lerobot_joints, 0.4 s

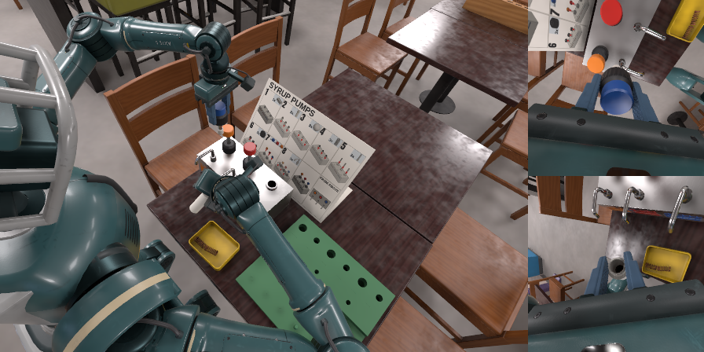R joints 84 57 -68 139 -85 65 -117, 326 -67 267, 18 61 -77, 40 -76 -51, 24. L joints 110 24 -91 85 -72 98 161, 478 84 305, 0 0 -100, -99 -14 0, 44. Torso joints 340. Base. Camera 122 -376 850, 45 35 -82, 69 -72 7
{"right_j1.pos": 83.9, "right_j2.pos": 57.3, "right_j3.pos": -67.6, "right_j4.pos": 139.3, "right_j5.pos": -85.1, "right_j6.pos": 64.9, "right_j7.pos": -116.9, "right_grip.pos": 22, "left_j1.pos": 109.8, "left_j2.pos": 24.2, "left_j3.pos": -91.1, "left_j4.pos": 85.4, "left_j5.pos": -72.4, "left_j6.pos": 98.3, "left_j7.pos": 160.6, "left_grip.pos": 40, "t1.pos": 339.9, "forward.pos": 0.0, "left.pos": 0.0, "turn_left.pos": 0.0}

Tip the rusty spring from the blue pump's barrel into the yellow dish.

{"right_j1.pos": 64.5, "right_j2.pos": 59.8, "right_j3.pos": -73.3, "right_j4.pos": 130.0, "right_j5.pos": -64.9, "right_j6.pos": 55.3, "right_j7.pos": -141.9, "right_grip.pos": 14, "left_j1.pos": 109.9, "left_j2.pos": 24.2, "left_j3.pos": -91.0, "left_j4.pos": 85.4, "left_j5.pos": -72.4, "left_j6.pos": 98.4, "left_j7.pos": 160.6, "left_grip.pos": 31, "t1.pos": 339.5, "forward.pos": 0.1, "left.pos": 0.0, "turn_left.pos": 0.0}
